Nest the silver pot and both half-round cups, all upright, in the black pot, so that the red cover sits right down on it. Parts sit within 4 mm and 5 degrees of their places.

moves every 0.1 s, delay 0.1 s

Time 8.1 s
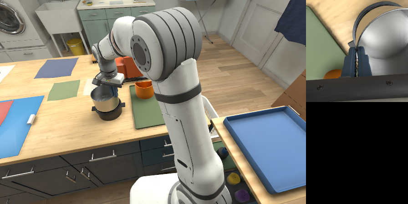C548 R450623375499600500403499525003e502526307

hold
R500500501
R500501501500500501500
R500503501
R501504500
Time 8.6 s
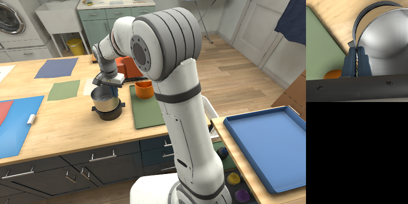C548 R450624376498600500403498525003e502526308

R500505500
R500505499
hold
hold
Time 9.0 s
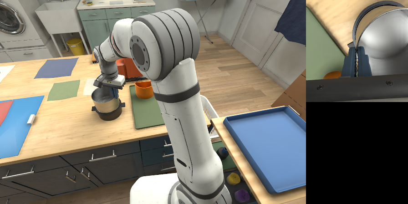C548 R450626376498600500403498525003e501526308

hold
R500510501
R500521501
R500531502
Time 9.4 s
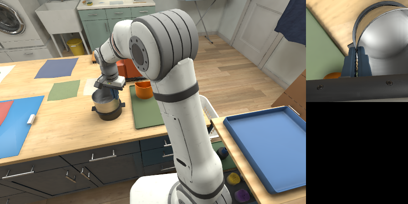C548 R450630376498600500403498525003e500527310

R500531501
R500525500
R500515500
R500506500
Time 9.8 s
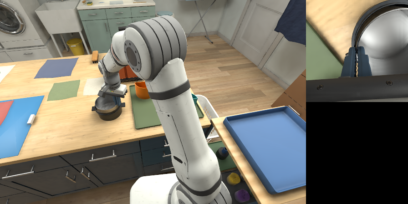C548 R450641376498600500403498525003e497530314

hold
hold
R500500500500500500515
hold
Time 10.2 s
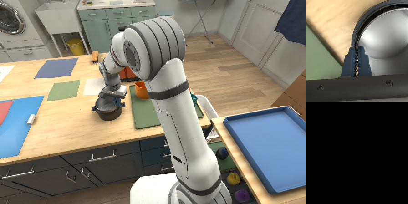C548 R450642376498600500403498525004e497531314

hold
hold
hold
hold
R501492500
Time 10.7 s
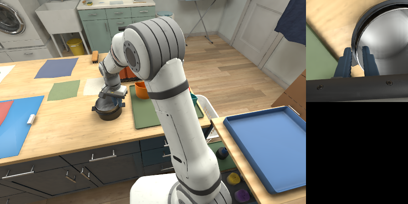C548 R450642376498600500403498525018e497531314

R504484501500501500500
R515480504500504500500
R528482506500507500506
R539485509500512499500
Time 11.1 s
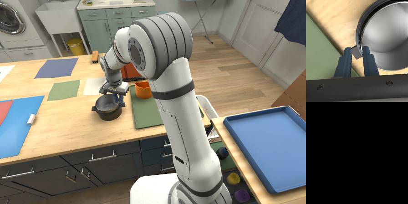C548 R454636377498600500404498529018e500529313

R546487510500516499500
R549489510500519499500
R550490509500519500500
R549490509500519500500
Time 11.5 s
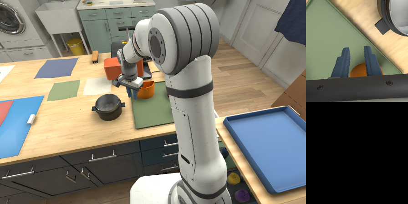C548 R476630382499600501415499553024e511524309

R549491509500519499500
R550492510500519499500
R550492510500519499500
R551493510500519499500
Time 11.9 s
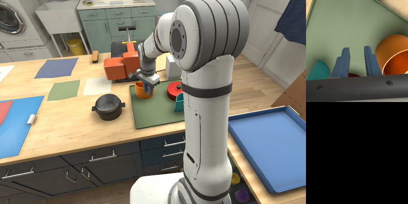C548 R494627385499600501430499571024e518522308

R550495511499519499500
R551495511499519499500
R552495511500519499500
R553496510500518499500
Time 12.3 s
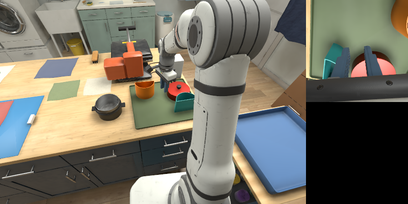C548 R518624390500600500455500589024e527521309

R551498509500518500500
R546501509500516500500
R539504507500513499500
R525509505500508499500
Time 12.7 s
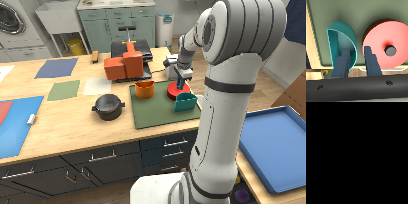C548 R537625393500600500477500597024e533523311

R512513503
R504510501
R501504500
hold
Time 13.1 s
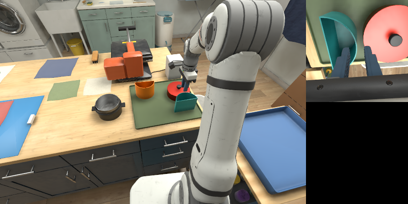C548 R540628394500600500480500598024e534524313

hold
R500511500
R501522499
R501527499
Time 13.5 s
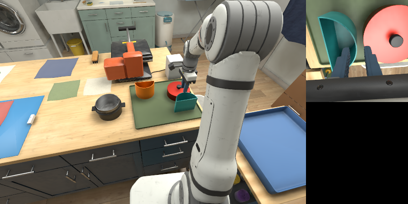C548 R540631394500600500479500598024e534524314

R501522498
R500512499
R500504499
hold
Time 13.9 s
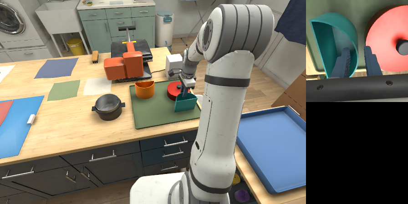C548 R540639394500600500479500598024e535526318

R500500500500500500476
R500500500
hold
hold
hold
